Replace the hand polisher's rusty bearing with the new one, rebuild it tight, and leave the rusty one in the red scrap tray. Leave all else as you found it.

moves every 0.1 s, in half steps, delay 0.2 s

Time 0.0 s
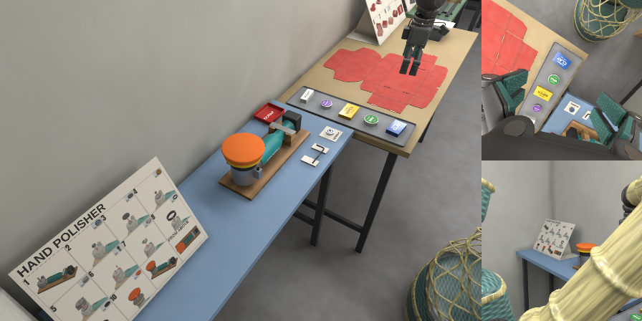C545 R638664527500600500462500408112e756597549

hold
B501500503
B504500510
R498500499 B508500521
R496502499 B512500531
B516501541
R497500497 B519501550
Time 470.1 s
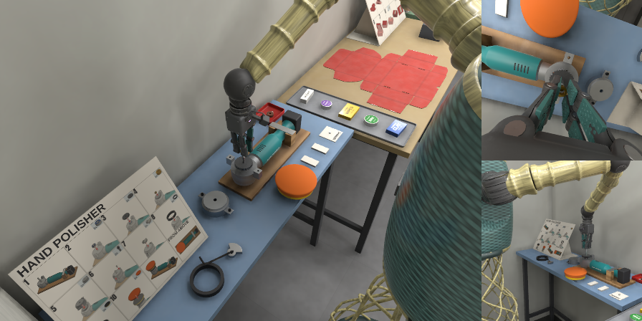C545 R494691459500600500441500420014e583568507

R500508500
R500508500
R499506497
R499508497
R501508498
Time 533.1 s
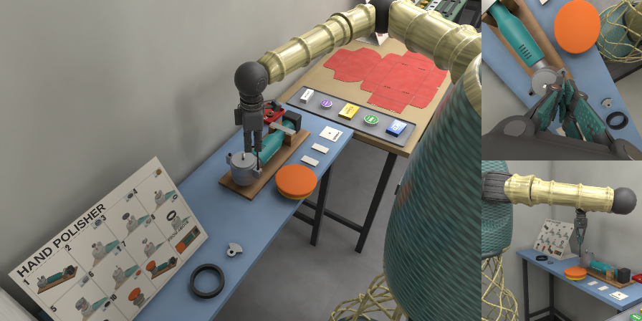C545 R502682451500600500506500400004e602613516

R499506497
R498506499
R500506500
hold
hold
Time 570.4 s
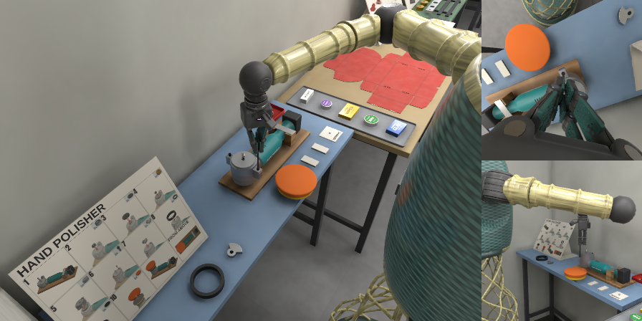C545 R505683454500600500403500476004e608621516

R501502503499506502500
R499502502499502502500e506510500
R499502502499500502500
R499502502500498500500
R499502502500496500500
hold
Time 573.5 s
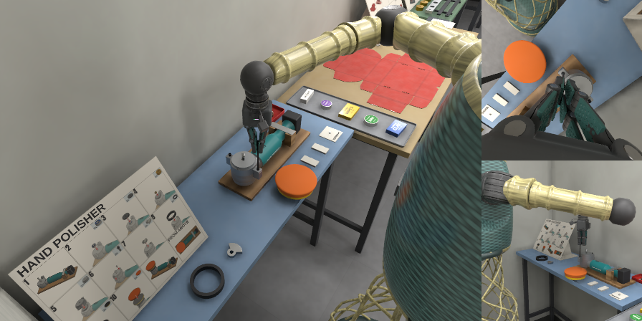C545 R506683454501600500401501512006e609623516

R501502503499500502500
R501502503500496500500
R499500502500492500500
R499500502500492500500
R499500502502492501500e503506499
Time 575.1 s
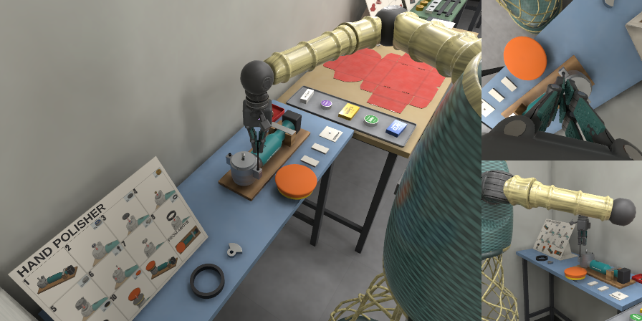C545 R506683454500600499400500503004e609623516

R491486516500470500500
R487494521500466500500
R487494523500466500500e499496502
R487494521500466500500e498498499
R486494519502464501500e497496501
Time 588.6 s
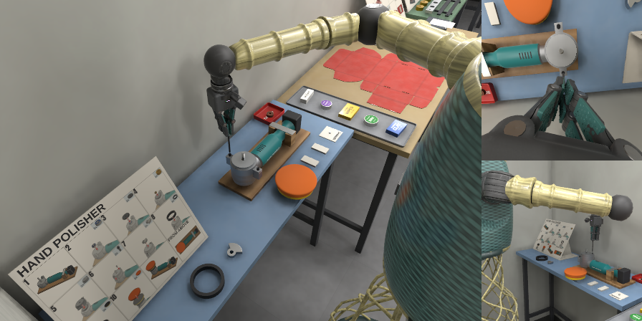C545 R481680470500600499420500440004e594620513

R495504488500398500500e492494498
R495502490500414500500e492494498
R497504491500434500500e496496499
R500504494500462500500
R501500498500486500500
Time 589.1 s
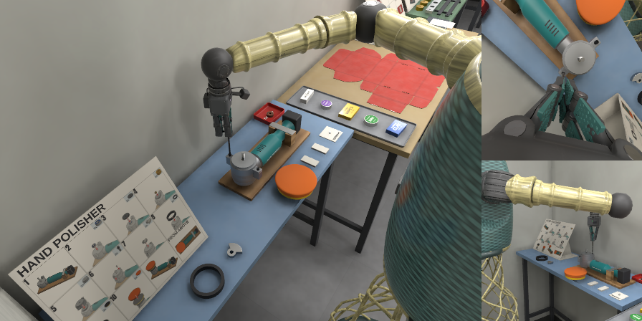C545 R479681468500600500495500400004e591618512

hold
hold
R501500498500500500500
hold
R500500500
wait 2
R500500500
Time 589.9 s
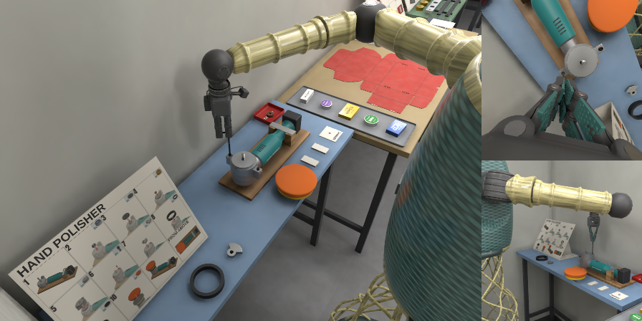C545 R480681468500600500506500400004e591618512

R500502500
R501504498
R499506497
R499506497
R500506500
hold
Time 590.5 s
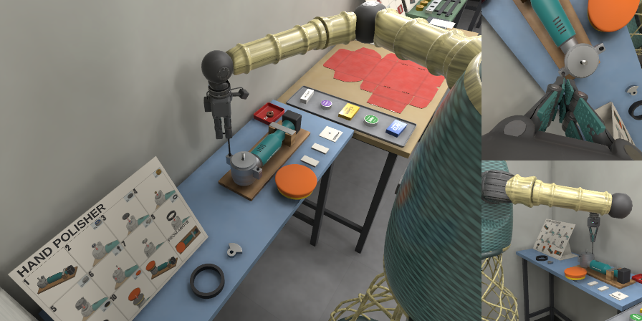C545 R479682468500600500506500400004e591618512

R500502500
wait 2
R500502500500518500500
R501502503500540500500
R502502507500562500500e506510502
R503502509500578500500e506514500
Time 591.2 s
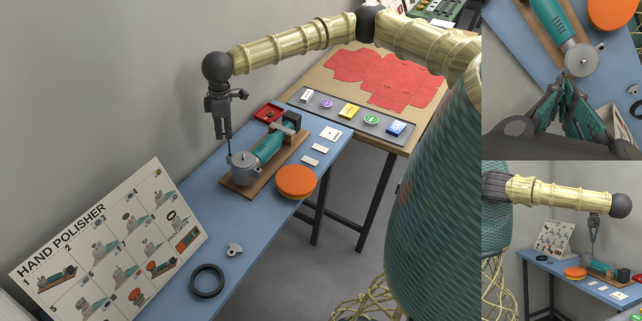C545 R479683468500600500501500400004e591618512

R506502508501586498500e508512500
R508504509501588498500e508510500
R508504507501588498500e510512501
R509504505501588498500e510510501
R511502504501588498500e510510501
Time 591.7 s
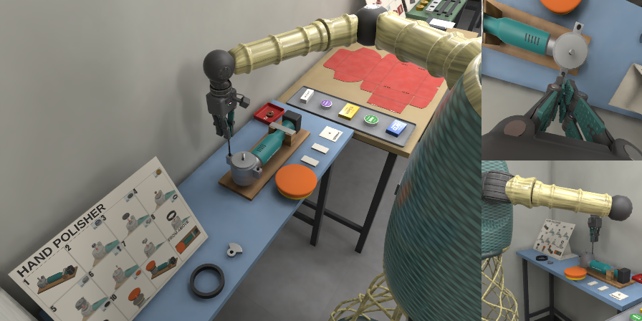C545 R480683470500600500436500423004e593621512

R511502504501588498500e510512501
R510502501500588500500e510512501
R511502499501588498500e510512501
R511502499501588498500e508512500
R509502497501588498500e507512498
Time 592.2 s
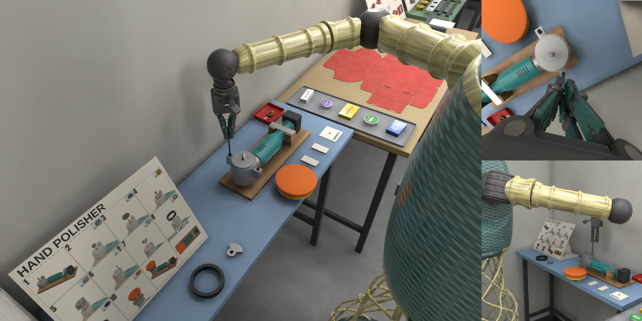C545 R483683471500600500400500495004e596624513

R508502494501588498500e505512497
R508502494501588498500e504512499
R506502494500588500500e504514499
R507502492501588498500e503514497
R503502490501588498500e499514496
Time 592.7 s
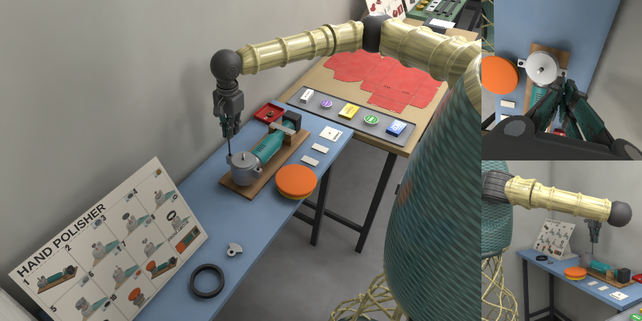C545 R485683470500600500428500570004e598627512

R503502490501588498500e497514495
R501502490501588498500e497516495
R499500489500588500500e495516494
R497502489500588500500e494518494
R497502491500588500500e494518494
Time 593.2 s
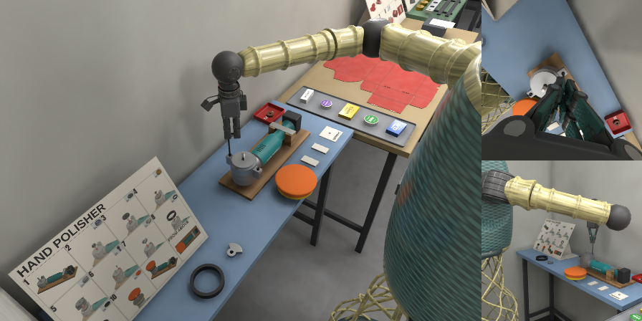C545 R486683468500600500503500600004e598631511

R494502492500588500500e492518493
R494502494500588500500e492518493
R491502495500588500500e492518493
R490502497500588500500e492518491
R490502497500588500500e490518491
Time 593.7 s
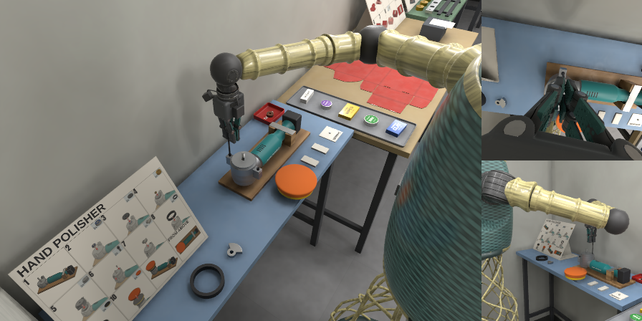C545 R485683465500600500575500566004e596635510

R490502499501588498500e490518491
R490502499503588499500e490520491
R489504501502584501500e492520491
R491504501500568500500e496516492
R495504503500550500500e497512495
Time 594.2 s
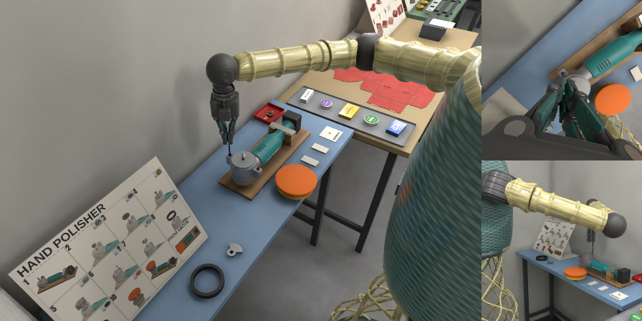C545 R482683465500600499599500489004e594640508

R497504501500528500500e499508497
hold
hold
hold
R500500500
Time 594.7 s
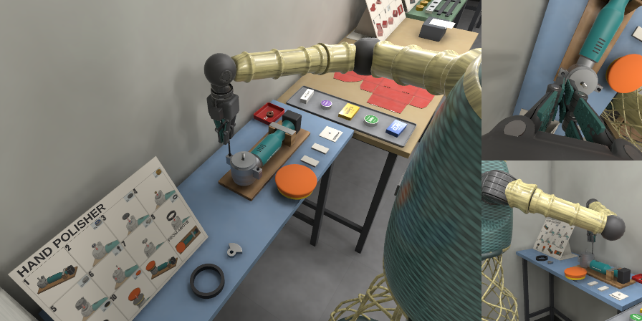C545 R481683465500600499588500452004e593643506

R502494501
R502490501
R500486500502496501500
R501488498503476499500
R503492497501454498500
R507494498500428500500e506486506
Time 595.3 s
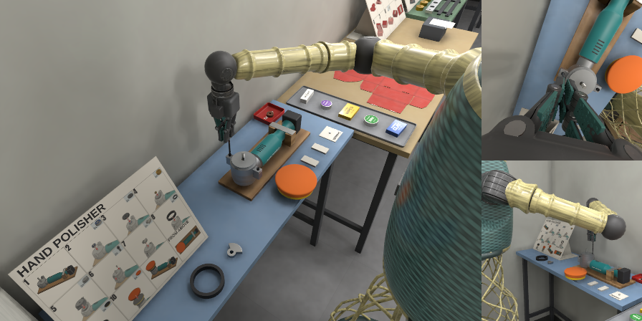C545 R481681465500600500589500455004e593642507

R509496499499408502500e510484507
R511498499500398500500e510480509
R512498502500398500500e512478510
R510498503498398499500e512480510
R509498505498398499500e510480509
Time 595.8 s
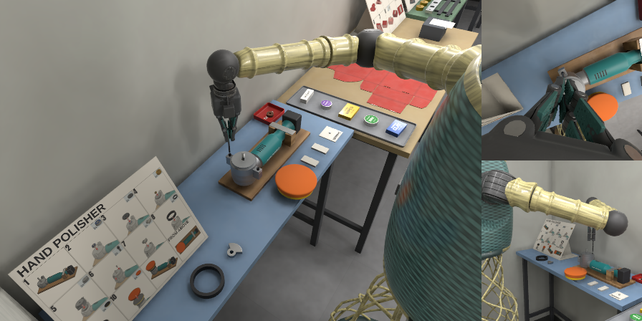C545 R484680465500600500595500530004e594637509

R508500507500396500500e510482509
R506500508499396502500e510480507
R503498509500398500500e508480507
R501498511500398500500e505482506
R499500510500398500500e503484505
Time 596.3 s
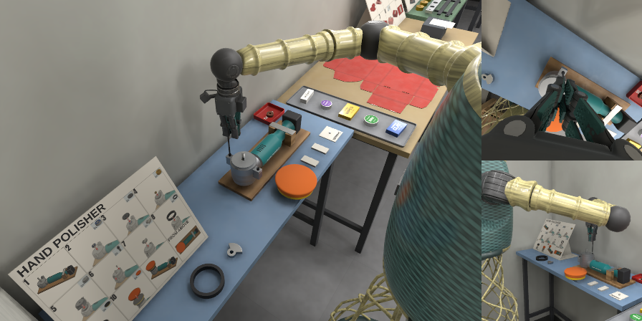C545 R486680467500600499530501596004e597632511

R497498510500396500500e503482505
R495498509500396500500e499484504
R494500506500398500500e497486503
R492500506499398502500e495486503
R491500503499396502500e495484503
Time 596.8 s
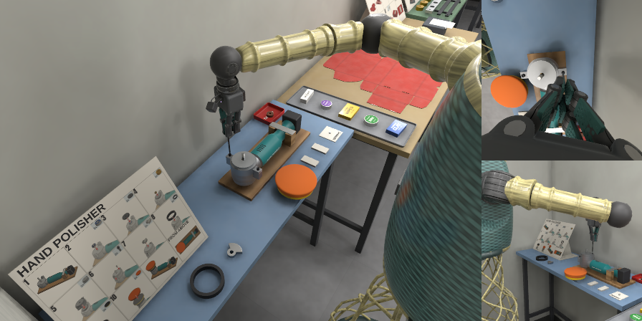C545 R485680470500600500438500579004e597627512

R491500503500396500500e492486500
R489496501500398500500e490486499
R490498499500398500500e490488499
R490500497500396500500e490488499
R489498495500396500500e488488498
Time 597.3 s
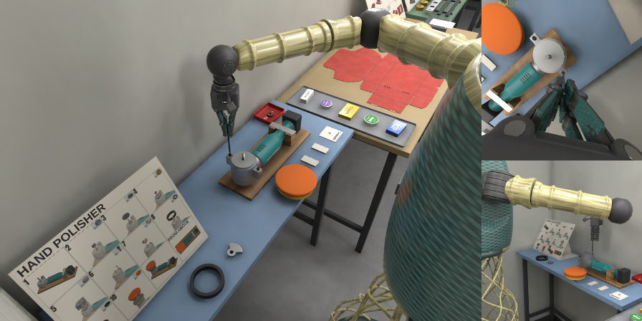C545 R483680471500600499400500504004e596623513

R490500493499398502500e490490499
R492502491499398502500e492490500
R495502490502396501500e492490500
R495504488502398501500e490492499
R497506491500414500500e494494500
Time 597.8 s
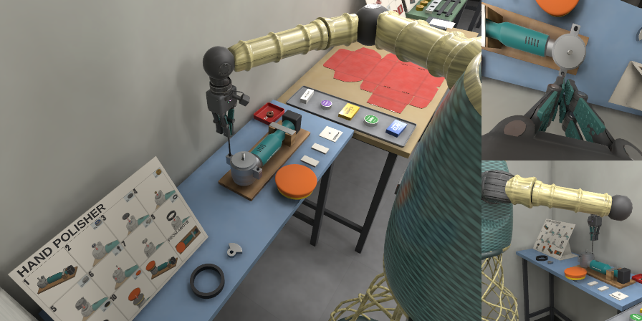C545 R480680469500600499448499415004e593620512

R498502493500434500500e496496499
R499500496500462500500e498496499
R499502497500486500500
hold
R500498500
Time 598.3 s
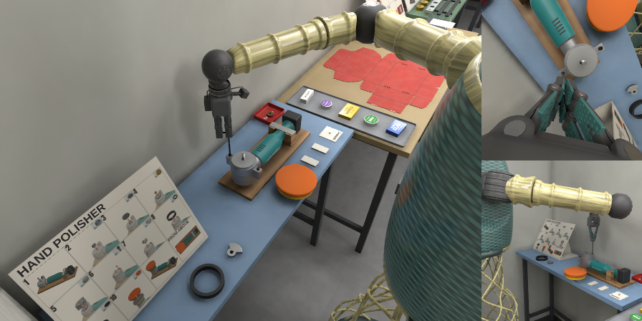C545 R480682467500600500506500400004e591619512

R501498498500500500500
hold
R501500498
hold
hold
R500500500
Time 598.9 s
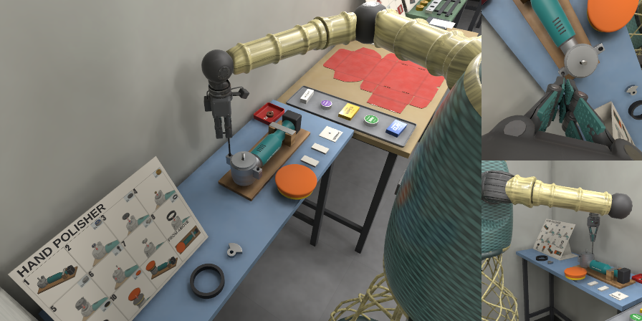C545 R480682467500600500506500400004e591619512

R500502500
R500504500
R500504500
R500504500
R501506498
R501506498
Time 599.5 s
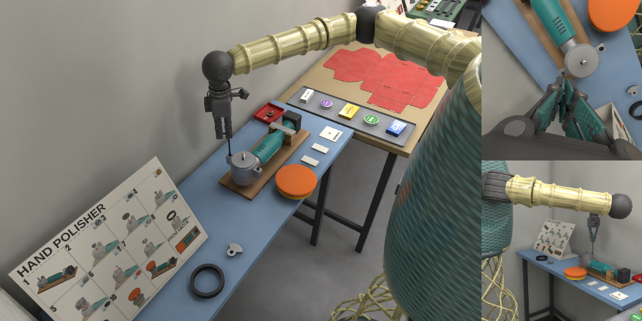C545 R480682468500600500506500400004e591619512

R501504498
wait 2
R499504502498518499500
R501502504498538499500
R502502507500562500500e504512499
R504502508501580498500e506516500
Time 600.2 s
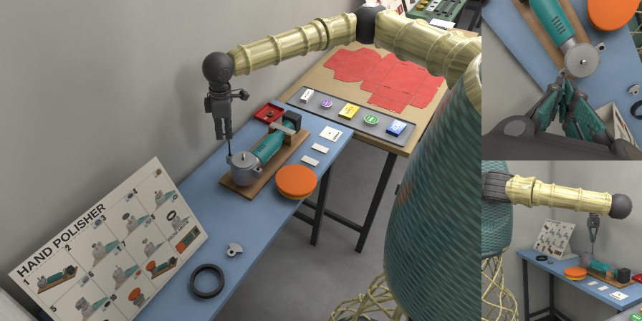C545 R480683467500600500505500400004e591619512

R504502508501586498500e506512500
R506502506501588498500e506510500
R506502506501590498500e508510500
R507504504500588500500e508512500
R510502503498588499500e510512501
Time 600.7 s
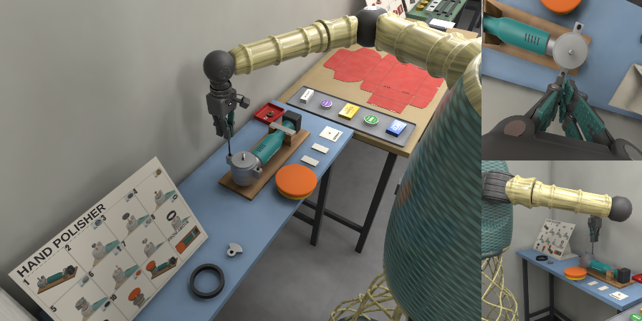C545 R480683469500600500443500418004e593622512

R510502501498588499500e510512501
R511502499499588497500e510512501
R511502497501588498500e509514499
R509502497500588500500e509514499
R509502497498588499500e507514498
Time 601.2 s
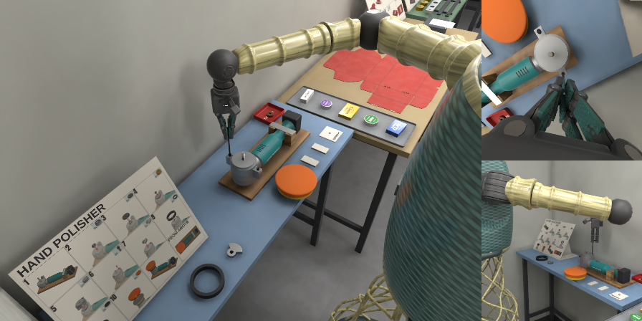C545 R483683471500600500400500494004e596625512

R508502494498588499500e506514500
R508502494501588498500e505514497
R507502492501588498500e503516497
R505502491500588500500e503514497
R505502491500588500500e501516496
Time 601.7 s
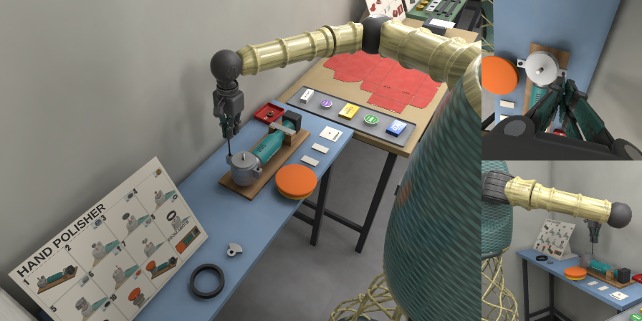C545 R485683470500600500423500563004e598628512

R502504492498588499500e499516496
R500504492499588497500e495516494
R499504491501588498500e494518494
R497504491501588498500e494518494
R497504491501588498500e494518494
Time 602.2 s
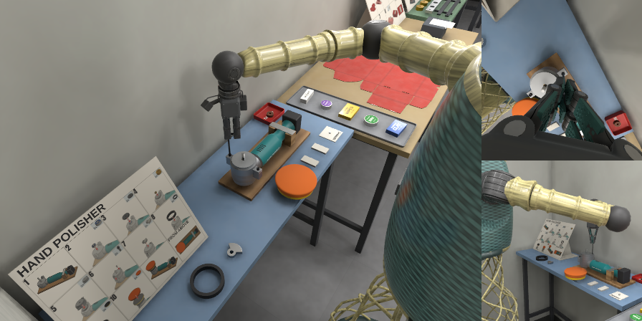C545 R486683468499600499494501600004e598632511

R494504492500588500500e494520492
R494502494500588500500e494520492
R493502496500588500500e492520491
R492504498500588500500e492520491
R492502498501588498500e490520491
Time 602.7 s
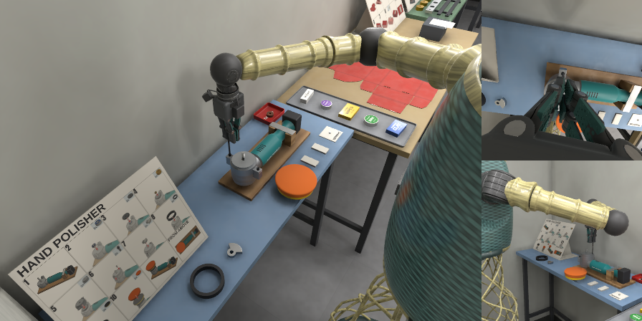C545 R485683465500600500575500566004e597637509

R490502499501588498500e490520491
R489504501501588498500e490520491
R491504503502584501500e494520492
R492504504502570501500e496516492
R494504505500550500500e495512494
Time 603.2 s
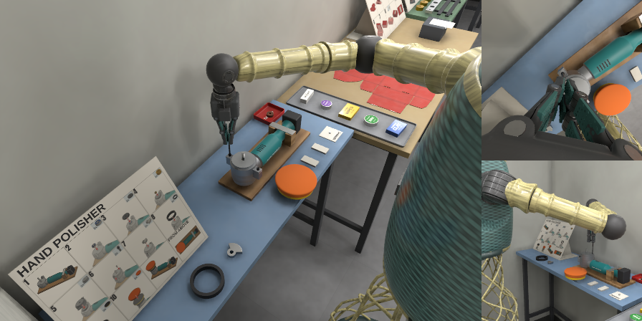C545 R483683465500600499599499490004e594642507

R497504503501526498500
R499504502503510499500
hold
hold
R501500503500498500500
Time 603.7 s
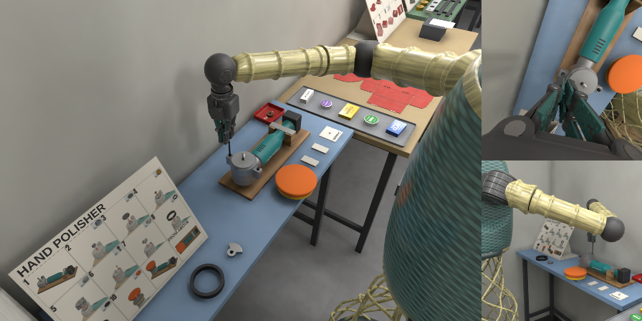C545 R481683465500600499588500452004e593645506

R502494501
R502490501
R501486498503496499500
R503488497503476499500
R504492495500452500500e502456515
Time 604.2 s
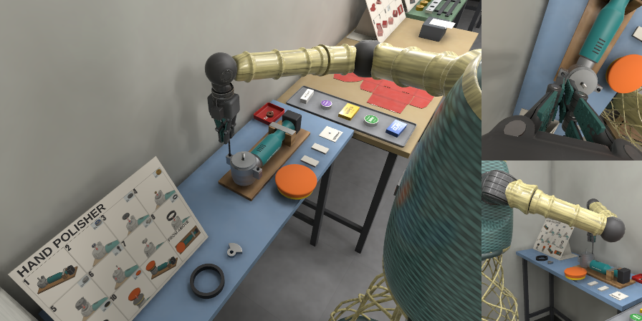C545 R482683465500600499588500452004e594644506

R507494498500428500500
R508496500500408500500
R511500499498398499500e512478510
R510498503497398501500e512482508
R510500503499398502500e512484508
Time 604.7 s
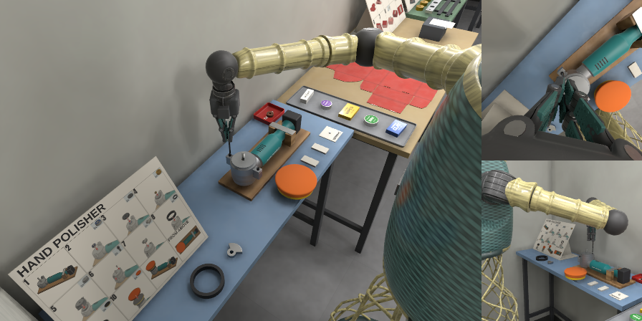C545 R483681465500600500600500502004e594635509

R507498504500398500500e508482507
R506498506500396500500e506482506
R506500508500396500500e508482507
R503500509500398500500e506484506
R499496510499398502500e503482505
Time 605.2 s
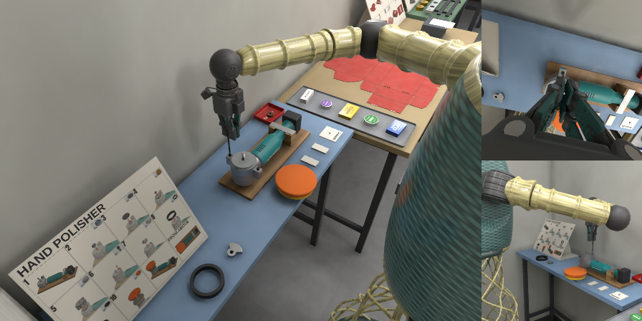C545 R485681466500600500555500583004e596630511

R498500508500398500500e501482504
R498500508500396500500e499484504
R495498509500396500500e499484504
R493498508500398500500e497486503
R492498506500398500500e496486501
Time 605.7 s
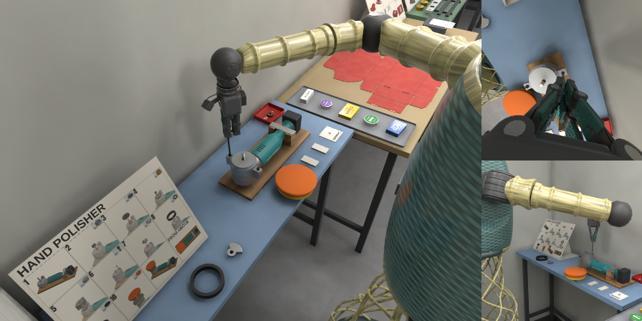C545 R485681469500600500463500593004e597626513

R491500503500396500500e494486500
R491500501500396500500e494486500
R490500499500398500500e491490501
R490498499499398502500e491488501
R490498497500396500500e492488500
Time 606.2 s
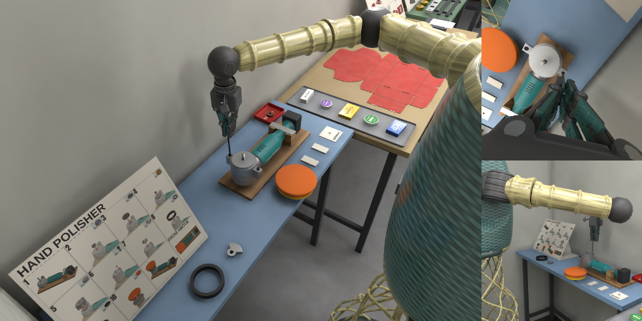C545 R483681470500600500403500523004e596622513

R490496497500396500500e490488499
R492500493500398500500e490490499
R492502491500398500500e492492500
R494500492499396502500e492490498
R497504491500398500500e494492498
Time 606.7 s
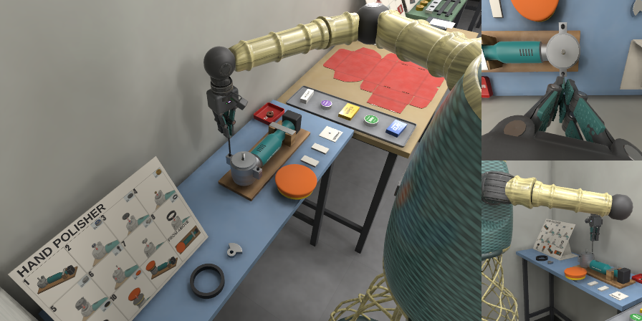C545 R481681470500600500420500440004e593619513

R499504491500414500500e494492500
R499506491500434500500e496496501
R499502496500462500500e498500499
R498498499500486500500
R501500498
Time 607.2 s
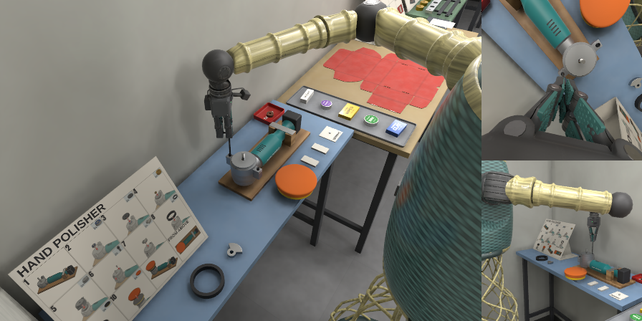C545 R480682468500600500500500400004e591617513

hold
hold
hold
R498500499
R498502499
R498504499
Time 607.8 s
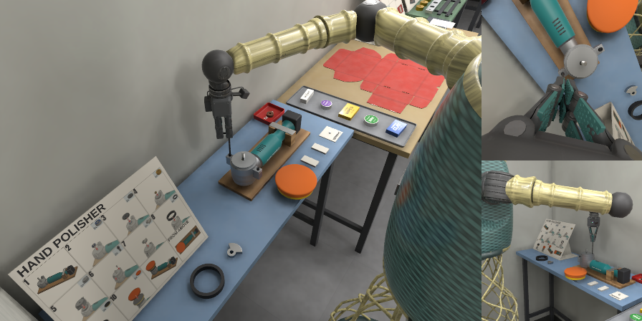C545 R480682467500600500506499400004e591617512

R501504498
R501506498
R501506498
R501506498
hold
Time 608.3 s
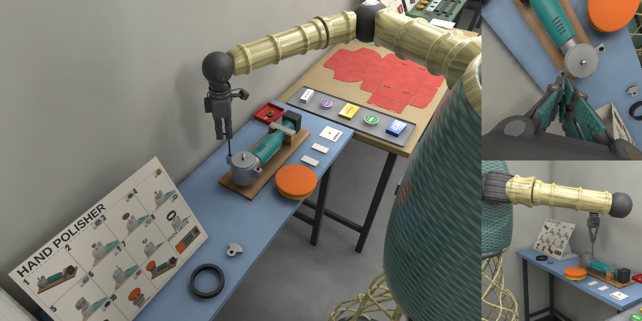C545 R480683467500600500506500400004e591618512

R500506500
hold
hold
R500504500500518500500
R499504502500538500500
R501504504500562500500e506510500
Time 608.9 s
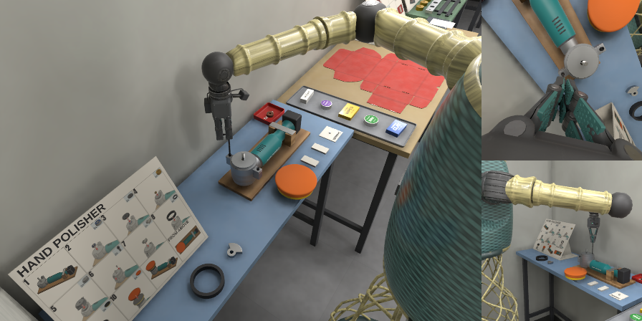C545 R480683467500600500504500400004e591618512

R502504507500580500500e508514500
R504504508500588500500e510514501
R506502506500588500500e510512501
R507504504500588500500e510512501
R507504504500590500500e508512500
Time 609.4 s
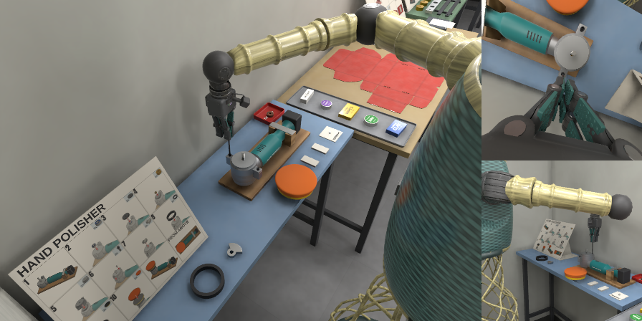C545 R480683469500600500443500418004e592620512

R508504502500590500500e510512501
R510504503500590500500e510512501
R510504501498588499500e510514501
R511504499498588499500e511514499
R509504497501590498500e509512499
